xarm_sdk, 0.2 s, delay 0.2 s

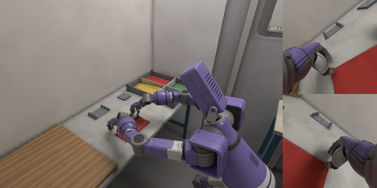R 745 -98 834, 7 0 -100, 100 0 7, 32, tips 15 24 125, 21 71 125, 4 71 126, -13 71 122. L 749 138 833, 8 0 -100, -100 1 -8, 32, tips 15 -23 124, 21 -71 125, 4 -71 125, -13 -71 122. Base. Camera -38 793 1760, 53 -67 -52, -79 -61 -2
right.set_servo_cartesian([744.9, -98.3, 834.3, 175.8, 0.0, 90.1])
right.set_gripper_position(284)
right.move_thumb(14.7, 23.6, 124.7)
right.move_index(21.1, 70.6, 125.2)
right.move_middle(4.1, 70.7, 125.5)
right.move_ring(-12.5, 71.0, 121.7)
left.set_servo_cartesian([749.0, 138.0, 833.5, -175.4, 0.2, -90.4])
left.set_gripper_position(286)
left.move_thumb(15.2, -23.4, 124.3)
left.move_index(20.9, -70.6, 125.1)
left.move_middle(4.0, -70.8, 125.4)
left.move_ring(-12.5, -71.1, 121.7)
base.move(0.0, 0.0, 0.0)

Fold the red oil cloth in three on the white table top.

right.set_servo_cartesian([718.4, -92.7, 875.4, 173.4, -0.1, 95.4])
right.set_gripper_position(393)
right.move_thumb(14.6, 17.6, 124.7)
right.move_index(21.1, 76.0, 125.2)
right.move_middle(4.1, 76.1, 125.6)
right.move_ring(-12.5, 77.0, 121.8)
left.set_servo_cartesian([723.0, 131.8, 874.1, -173.2, -0.1, -95.2])
left.set_gripper_position(418)
left.move_thumb(15.1, -16.1, 124.3)
left.move_index(20.9, -77.7, 125.2)
left.move_middle(4.0, -77.9, 125.4)
left.move_ring(-12.5, -78.2, 121.8)
